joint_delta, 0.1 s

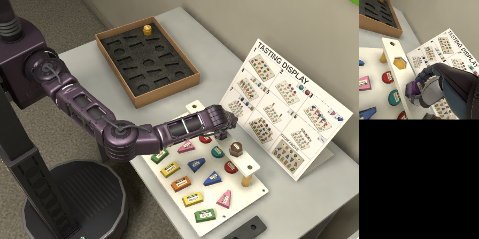R joints 100 94 -104 77 113 -57 -45, 404 -544 135, 1 -4 -100, 94 33 -1, 31, tips 13 18 104, 20 62 105, 5 62 105, -8 36 47, -18 35 43. Torso joints 693. Base. Camera -201 -980 1119, 43 45 -78, 73 -69 0

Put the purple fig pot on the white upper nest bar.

R501501503502497497503501t500498500i500502500m500502500r500500500l500500500 B500500500
